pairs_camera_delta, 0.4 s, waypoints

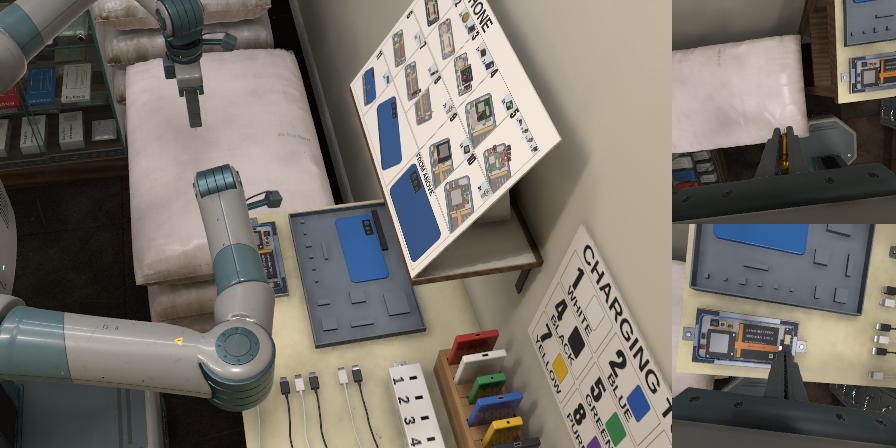R -163 113 1413, 12 67 74, 19 71 -68, 2. L -293 -220 1524, -5 62 79, 22 77 -59, 10. Base. Camera 1219, 5 -62 -79

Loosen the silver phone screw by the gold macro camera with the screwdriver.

R: position x=+1 y=-4 z=-6 rotation rx=+0.5 ry=+0.0 rz=+0.1 grip=+4 | L: position x=+0 y=+0 z=+0 grip=-10 | base forward=+0 left=+0 turn_left=+0.0
